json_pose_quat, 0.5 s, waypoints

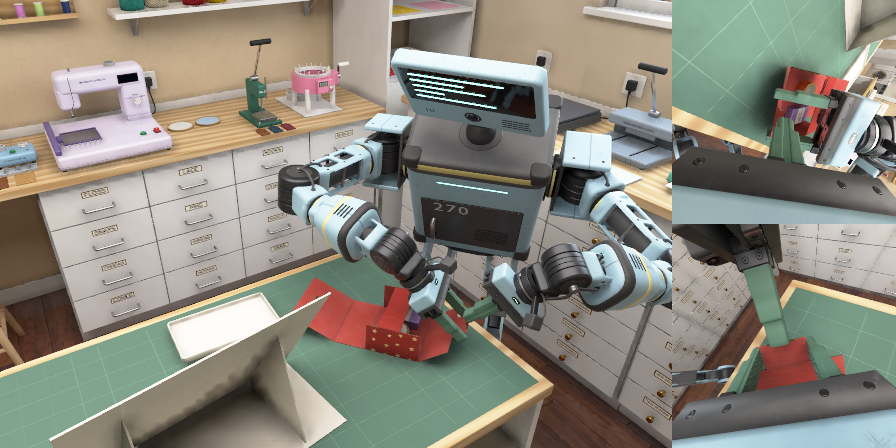R 538 47 62, -2 71 -70, 100 1 -2, 59. L 538 62 90, 0 -71 -71, 1 -71 71, 0. Base. Camera 1406 101 798, -80 -30 -51, -35 94 -1
{"right": {"position": [0.538, 0.047, 0.062], "rotation": [0.281, -0.652, -0.652, -0.267], "gripper": 0.059}, "left": {"position": [0.538, 0.062, 0.090], "rotation": [0.383, 0.924, 0.004, 0.000], "gripper": 0.000}, "base": [0.000, 0.000, 0.000]}

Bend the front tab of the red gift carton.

{"right": {"rotation": [0.280, -0.652, -0.652, -0.267], "gripper": 0.053}, "left": {"position": [0.538, 0.053, 0.082], "rotation": [0.384, 0.923, 0.003, 0.000]}}
